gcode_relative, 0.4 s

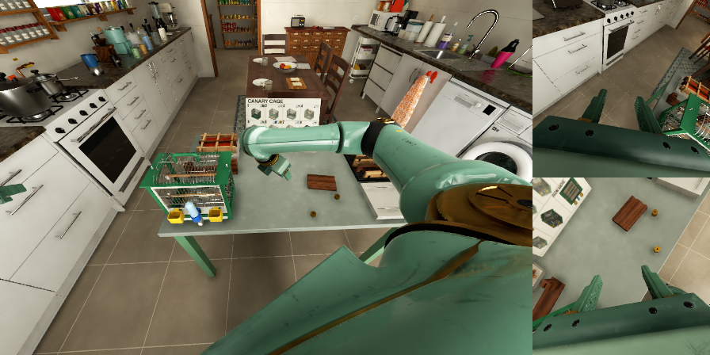R 452 -321 245, 13 -48 -87, -97 -24 -1, 69. L 628 331 375, 82 0 -57, 0 -100 1, 50. Base. Head -33 47. Camera 103 -43 694, 57 -36 -74, -54 -84 0

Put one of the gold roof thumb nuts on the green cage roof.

T1 G91 G1 X-58.3 Y-49.1 Z-49.6 A12.4 B1.9 C-26.4 S58.4
